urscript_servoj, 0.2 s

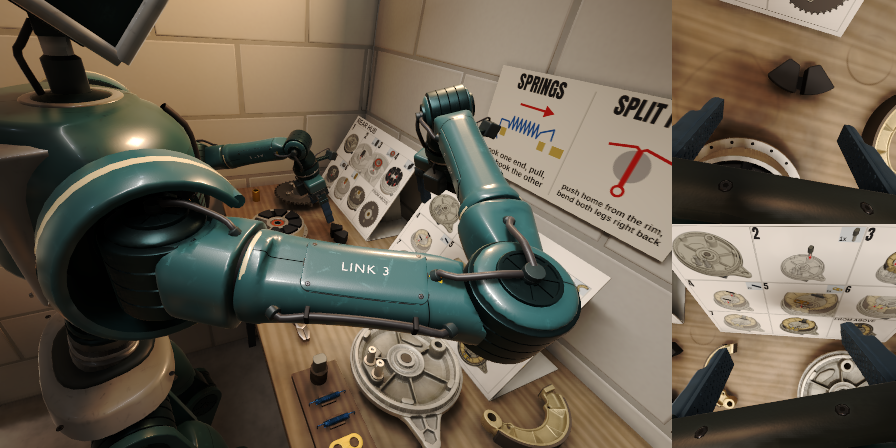R joints 89 49 -71 103 -107 93 51, 536 -229 1154, 42 0 -91, 0 -100 0, 102. L joints 49 33 -51 101 -134 91 36, 527 152 967, 34 -8 -94, -23 -97 0, 108. Torso joints 473. Base. Camera 11 -512 1454, 55 64 -54, 78 -62 7
servoj([1.5520, 0.8535, -1.2412, 1.8020, -1.8612, 1.6196, 0.8888]) # right
rq_move(20) # right
servoj([0.8589, 0.5762, -0.8943, 1.7651, -2.3403, 1.5835, 0.6302]) # left
rq_move(6) # left
set_torso([0.473])
set_base([0.000, 0.000, 0.0000])

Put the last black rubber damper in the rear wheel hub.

servoj([0.9192, 0.4560, -0.9284, 1.5866, -2.3860, 1.5454, 0.6188]) # left
set_base([0.000, 0.000, -0.0003])
